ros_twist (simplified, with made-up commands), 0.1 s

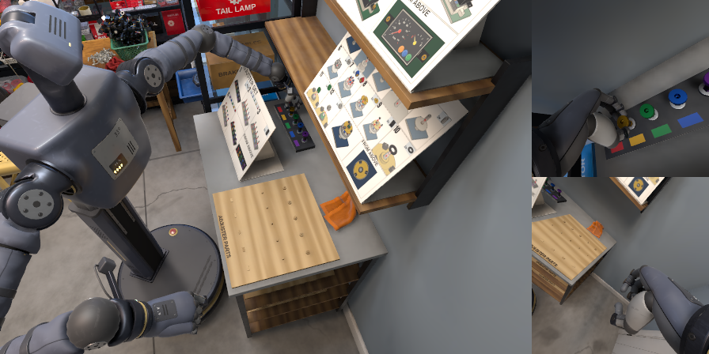R 441 -300 352, 0 0 -100, 76 65 0, 11, tips 17 28 107, 17 66 108, 6 43 74, -10 40 66, -21 39 60. L 417 696 66, -11 -9 -99, -73 -67 14, 18, tips 15 -30 124, 24 -64 125, 6 -63 124, -10 -40 60, -21 -40 54. Base. Camera 661 -401 1082, -19 55 -81, 95 31 -1

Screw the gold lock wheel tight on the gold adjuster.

right_twist: {linear: {x: 0.000, y: 0.000, z: 0.000}, angular: {x: 0.00, y: 0.00, z: 0.00}}
right_gripper: {position: 0.012}
right_thumb: {thumb_x: 0.000, thumb_y: 0.000, thumb_z: 0.000}
right_index: {index_x: 0.000, index_y: 0.000, index_z: 0.000}
right_middle: {middle_x: 0.000, middle_y: 0.000, middle_z: 0.000}
right_ring: {ring_x: 0.000, ring_y: 0.000, ring_z: 0.000}
right_little: {little_x: 0.000, little_y: 0.000, little_z: 0.000}
left_twist: {linear: {x: -0.001, y: 0.000, z: 0.009}, angular: {x: -0.04, y: 0.05, z: -1.09}}
left_gripper: {position: 0.004}
left_thumb: {thumb_x: -0.010, thumb_y: 0.020, thumb_z: 0.020}
left_index: {index_x: 0.002, index_y: -0.011, index_z: 0.011}
left_middle: {middle_x: 0.010, middle_y: -0.010, middle_z: 0.010}
left_ring: {ring_x: 0.009, ring_y: -0.009, ring_z: -0.013}
left_little: {little_x: -0.003, little_y: -0.008, little_z: -0.010}
cmd_vel: {linear: {x: 0.000, y: 0.000}, angular: {z: 0.00}}
